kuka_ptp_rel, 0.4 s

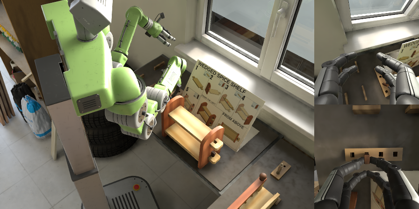R joints -47 22 44 20 40 -96 54, 430 241 893, -7 19 -98, 94 34 0, 5, tips 18 -9 146, 18 12 147, -18 4 145, -18 -5 145. L joints 44 -31 84 70 69 -112 94, 503 417 1128, 69 -9 -72, -2 -100 10, 44, tips 18 30 147, 18 -30 147, -18 -30 147, -18 30 146. Torso joints 805. Base. Camera -80 -907 2201, 24 63 -74, 92 -38 -3

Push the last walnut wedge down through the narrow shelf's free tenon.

R: PTP_REL {A1 2.10, A2 2.19, A3 5.77, A4 -0.63, A5 0.47, A6 -16.47, A7 3.90}
R: GRIP(0.0)
L: PTP_REL {A1 -0.07, A2 -0.04, A3 -0.37, A4 0.10, A5 -0.27, A6 0.41, A7 -0.34}
SET_torso({t1 2.6})
